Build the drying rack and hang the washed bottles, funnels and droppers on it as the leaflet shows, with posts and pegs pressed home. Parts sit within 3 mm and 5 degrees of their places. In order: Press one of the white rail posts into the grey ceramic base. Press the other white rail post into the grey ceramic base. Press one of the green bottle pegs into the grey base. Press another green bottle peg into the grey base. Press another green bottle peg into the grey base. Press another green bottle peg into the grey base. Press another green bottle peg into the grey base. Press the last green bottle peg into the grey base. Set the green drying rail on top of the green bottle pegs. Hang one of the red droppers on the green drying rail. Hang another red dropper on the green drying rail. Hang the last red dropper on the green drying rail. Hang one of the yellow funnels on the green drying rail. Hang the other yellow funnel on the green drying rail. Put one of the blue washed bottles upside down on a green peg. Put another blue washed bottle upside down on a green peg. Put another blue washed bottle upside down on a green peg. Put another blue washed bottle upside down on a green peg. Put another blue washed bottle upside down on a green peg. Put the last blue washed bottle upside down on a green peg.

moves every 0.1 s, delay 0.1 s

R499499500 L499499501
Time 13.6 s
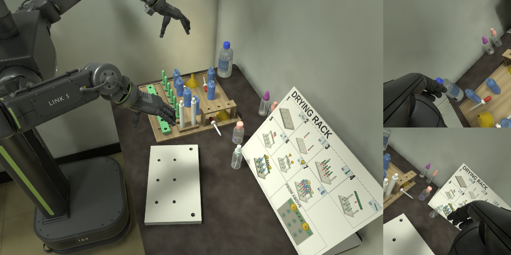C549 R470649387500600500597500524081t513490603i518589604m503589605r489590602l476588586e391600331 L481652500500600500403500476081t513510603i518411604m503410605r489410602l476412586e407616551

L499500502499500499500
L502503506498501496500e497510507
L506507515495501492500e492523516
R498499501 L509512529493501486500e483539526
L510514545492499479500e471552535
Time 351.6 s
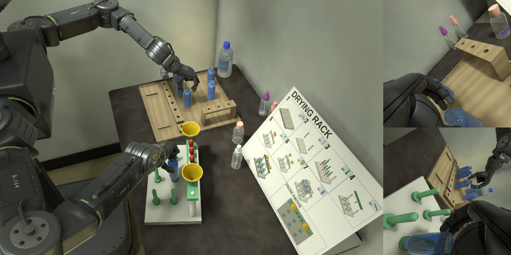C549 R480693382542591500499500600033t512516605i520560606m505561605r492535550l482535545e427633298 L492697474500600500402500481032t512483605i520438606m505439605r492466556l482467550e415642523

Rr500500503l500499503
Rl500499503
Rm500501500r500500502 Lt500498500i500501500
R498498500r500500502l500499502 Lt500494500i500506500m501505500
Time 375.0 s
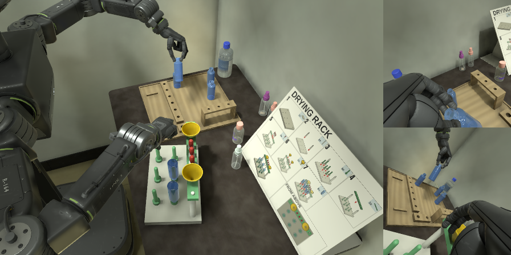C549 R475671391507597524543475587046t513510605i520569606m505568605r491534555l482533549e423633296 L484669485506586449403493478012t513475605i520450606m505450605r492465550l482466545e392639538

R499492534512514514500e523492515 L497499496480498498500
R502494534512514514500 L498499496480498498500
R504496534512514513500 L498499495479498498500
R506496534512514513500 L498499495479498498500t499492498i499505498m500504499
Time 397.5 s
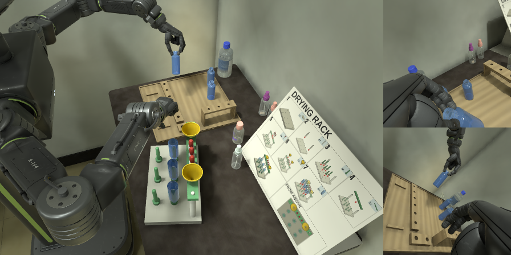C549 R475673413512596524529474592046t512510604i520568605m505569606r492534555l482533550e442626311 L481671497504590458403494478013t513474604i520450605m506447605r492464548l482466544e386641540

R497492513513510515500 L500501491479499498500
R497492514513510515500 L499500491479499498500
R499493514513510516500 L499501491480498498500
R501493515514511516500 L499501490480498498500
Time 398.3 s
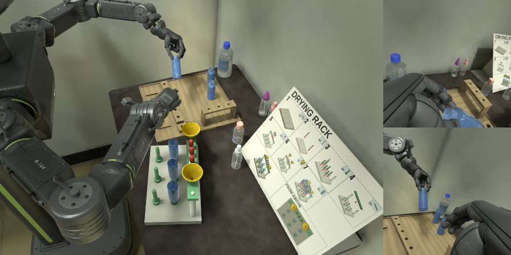C549 R475668424487584552561465571046t512510604i520568605m505569606r492534555l482533550e445630313 L481670490510561421403488479013t513474604i520450605m506447605r492464548l482466544e382647541

R509498516513510515500 L499501490480498498500e497512498
R509499516514510515500 L499501490480498498500e498515498
R508499516514511516500 L499501490480499498500e498517497
R508499516514511516500 L500501490479499498500i500503499
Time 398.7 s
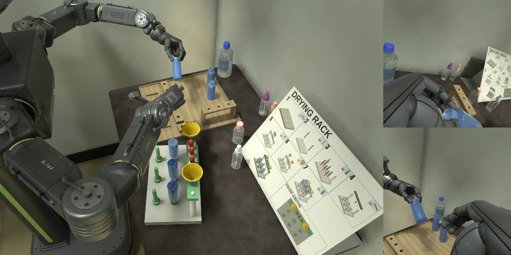C549 R478667430480572566575468558046t512510604i520568605m505569606r492534555l482533550e448635316 L481670486513541410403485480013t513474604i520450605m506447605r492464548l482466544e380651540

R508499517514511515500 L500501490479498498500
R509499516513510515500 L500502489480498498500
R508500516513510515500 L500502489480498498500
R509500516514511515500 L500502488480498498500
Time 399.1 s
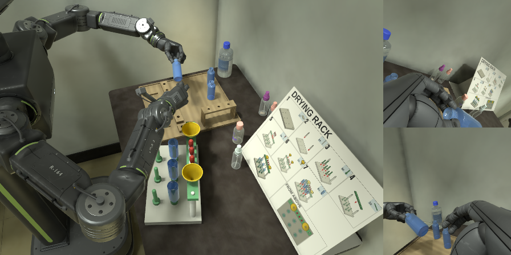C549 R480666437477557579586475544046t512510605i520568605m505569606r492534555l482533550e450647320 L482670482515519403403483482012t513473604i520450605m506447605r492464548l482466544e379658539

R508500517514511516500 L500502488480498498500
R508499517514511515500 L500502488480498499500e499537483
R507499516513510515500 L499502490482499499500e498539480
R507498515512510514500 L499501491483499499500e498538479
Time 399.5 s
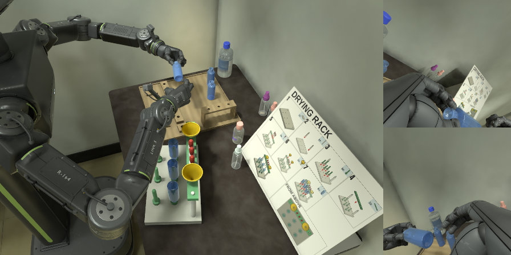C549 R484666443478540589594486530046t512510605i520568605m505569606r492534555l482533550e450659325 L482670479517496402403481484012t513473604i520450605m506447605r492464548l482466544e379668535

R505498512511509512500 L499501492486499498500e498533480
R504499510509507510500 L499500493488499499500e499527483
R503499507507505507500 L499499495491499499500e499521486
R501499505505504505500 L499499496493499499500e499515489
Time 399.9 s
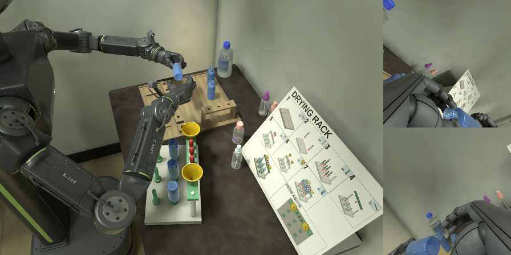C549 R486665448482525595598497519046t512510605i520568605m505569606r492534555l482533550e449670331 L482670476518478404403480486012t513473604i520450605m506447605r492464548l482466544e378679529

Le500509492
hold
hold
hold
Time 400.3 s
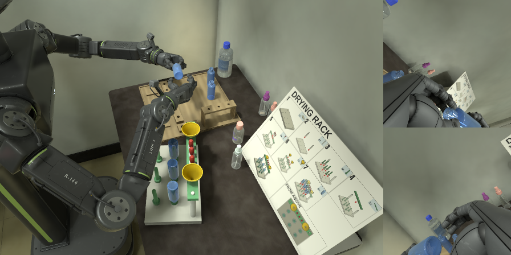C549 R487665449484521597599501516046t512510605i520568605m505569606r492534555l482533550e448673334 L482670475519473406403479487012t513473604i520450605m506447605r492464548l482466544e378683526

R498499504
R497499508499501499500
R496500512
R496500515499502499500
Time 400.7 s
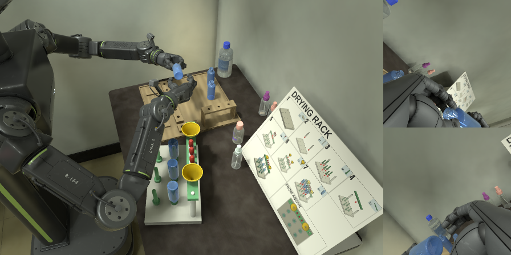C549 R486665450485521597599501516046t512510605i520568605m505569606r492534555l482533550e448674335 L482670475519472406403479487012t513473604i520450605m506447605r492464548l482466544e378683526

R496501515
R497502513
R497502508
hold
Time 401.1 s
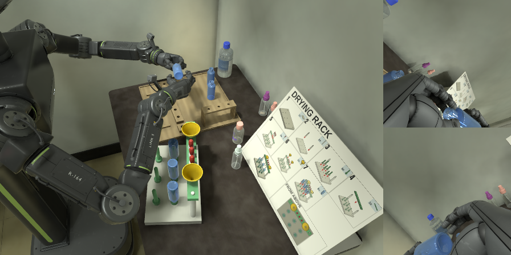C549 R485665455486522597599500514046t512510605i520568605m505569606r492534555l482533550e448677340 L482670475519472406403479487012t513473604i520450605m506447605r492464548l482466544e378683526

hold
hold
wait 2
Rt500505500i499495500m500494500
hold
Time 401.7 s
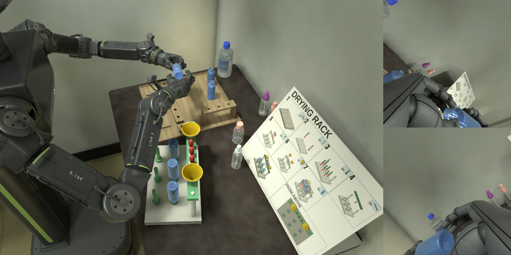C549 R485666456487522597599500514046t512510605i520568605m505568606r492534555l482533550e448677341 L482670475519472406403479487012t513473604i520450605m506447605r492464548l482466544e378683526

Rt500505500i500495500m500494500
Rt500504500i500495500m500494500
Rt500504500i500494500m500494500
Rt500504500i500494500m500494500
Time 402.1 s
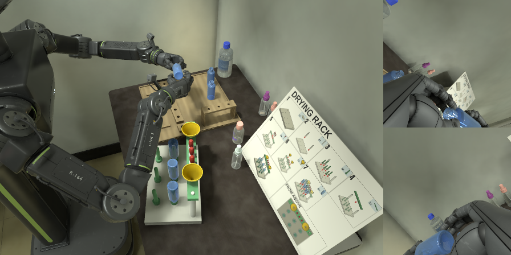C549 R485666456487522597599500514032t512516605i520561606m505560606r492534555l482533550e448677341 L482670475519472406403479487012t513473604i520450605m506447605r492464548l482466544e378683526

Rt500505500i500494500m500494499
Rt500502500i500499500m500498499
Rt501507498i500498499m500497498r500500498l500500499
Rl500500498
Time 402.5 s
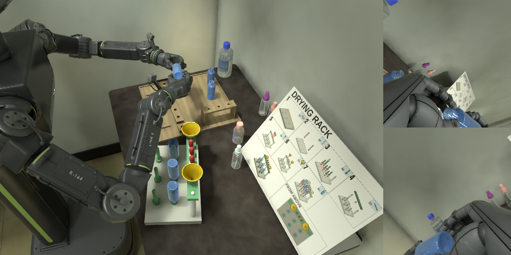C549 R485666456487522597599500514029t512516605i520558606m505557606r492534555l482533550e448677341 L482670475519472406403479487012t513473604i520450605m506447605r492464548l482466544e378683526

Rt501509499i499496499m500495499r500500497
Rt500508499i499495499l501500498
hold
Rr500500498l500501498
hold
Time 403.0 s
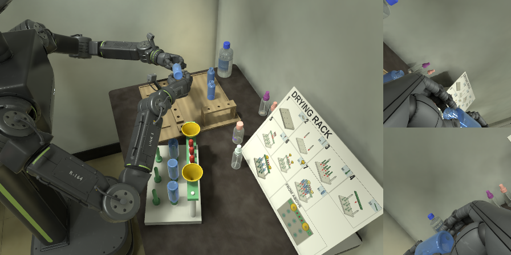C549 R485666456487522597599500514028t513517605i520557605m505556606r492534551l482533546e448677341 L482670475519472406403479487012t513473604i520450605m506447605r492464548l482466544e378683526

hold
Lt500496499i500502500m500502500
Rr500501499 Lt501500500i500501500m500501500
Lt500501500i500499500m500499500
Lt500502500i500498500m500498500
Lt500502500i500497500m500497500
Lt500503500i500497500m500497500
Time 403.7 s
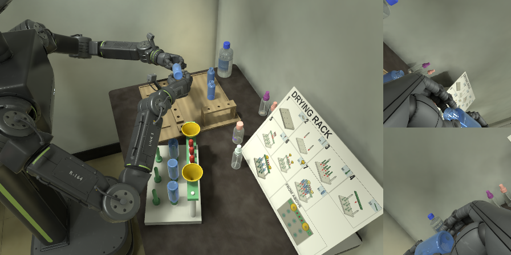C549 R485666456487522597599500514027t513517605i520557605m505556606r492534550l482534546e448677341 L482670475519472406403479487016t513475605i521448606m506446605r492464548l482466544e378683526

Lt500507500i500491500m500492500r500501502l500501502
Lm500494500r500502503l501502503
Li499494500r500501505
Ll501501502
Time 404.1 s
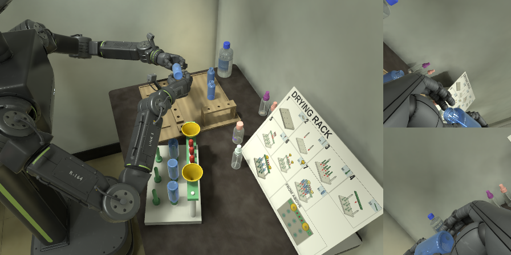C549 R485666456487522597599500514027t513517605i520557605m505556606r492534550l482534546e448677341 L482670475519472406403479487029t513481605i521440606m506439605r492466550l482467546e378683526

Lr500500503
Ll500500501
Lr500500502l500500501
Ll500500501
Ll500500501
hold
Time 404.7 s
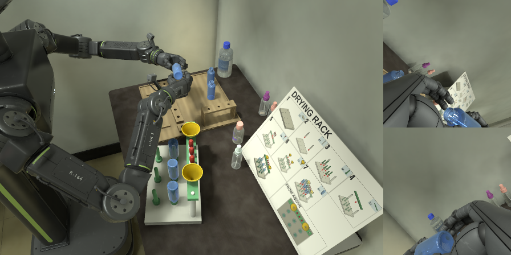C549 R485666456487522597599500514027t513517605i520557605m505556606r492534550l482534546e448677341 L482670475519472406403479487032t513483605i520438606m506438605r492466555l482468549e378683526

Ll500499501
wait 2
R500499495 L499501503
R500498490499499500500 L498502507e499503498
R499497483498498498500 L500502509503500500500e500501500
R497496477496495496500e503476473 L503501508507501501500e504496503
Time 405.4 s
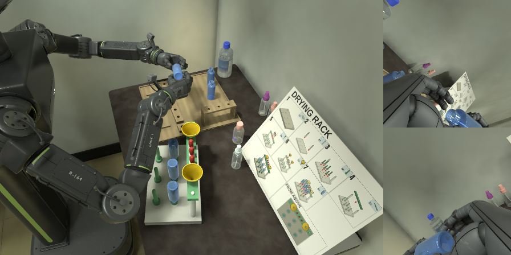C549 R485666455486522597599500514027t513517605i520557605m505556606r492534550l482534546e448677340 L482670476519472406403479487032t513483605i520438606m506438605r492466556l482467550e377683526

R494496471493492493500e503465466 L507501506513501501500
R492495467490490490500e502455461 L509501504517501502500
R489496463488488488500 L511501503520501502500
R487496460487486487500 L513502503522502502500
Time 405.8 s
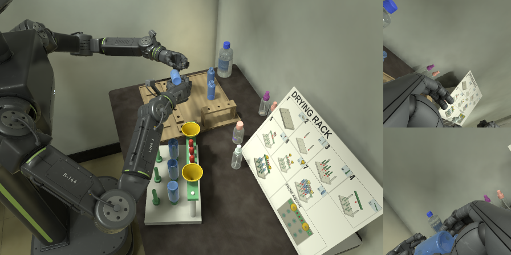C549 R484665447481530594598494521027t513517605i520557605m505556606r492534550l482534546e449667330 L484671479518484403403480486032t513483605i520438606m506438605r492466556l482467550e379680528

R486496458487485487500 L514501503523502502500
R487496458487485488500 L514501503523502502500
R488496458487486488500 L514500503523501502500
R489495457487487487500 L514500503523501502500
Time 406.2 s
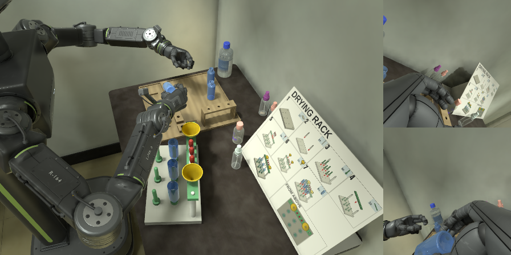C549 R479665433472547584591485538027t513517605i520557605m505556606r492534550l482534546e446648316 L489673479515509402403482483032t513483605i520438606m506438605r492466556l482467550e385671531

R489494458487487487500 L514501502524502502500
R487494459487486487500 L514502501524502502500
R486494461487484487500 L514502500524502502500
R485495461487484487500 L514502500523501502500
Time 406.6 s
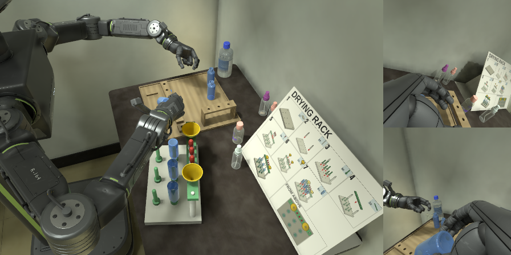C549 R476664419470563572582479553027t513517605i520557605m505556606r492534550l482534546e439636307 L494674480513535407403484481032t513483605i520438606m506438605r492466556l482467550e392663533

R486495461487484487500 L514501501523501501500
R488496460486484487500 L514501502523502501500
R490497460486485487500 L514501502523502502500
R492498461486485487500 L514502502523502502500
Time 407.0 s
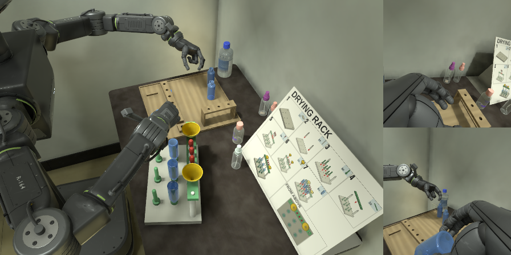C549 R472663405469577556568477570027t513517605i520557605m505556606r492534550l482534546e431636301 L499676481510559420403488479032t513483605i520438606m506438605r492466556l482467550e399657531

R493499462486485487500 L514502501523501502500
R494500462486485487500 L514503500523501501500
R494500462486485487500 L515502500523501501500e524483487
R494500461486485487500 L515502499523502502500
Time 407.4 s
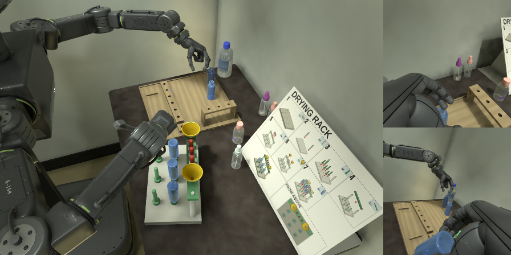C549 R470663391474589538552480583027t513517605i520557605m505556606r492534550l482534546e424635297 L504678482507578438403491478032t513483605i520438606m506438605r492466556l482467550e406652528

R495500461486485487500 L515502500524502502500
R495500461487485487500 L514503500524502502500
R494501462487485487500 L514503500523502501500
R494501463487486487500 L514503500523502501500
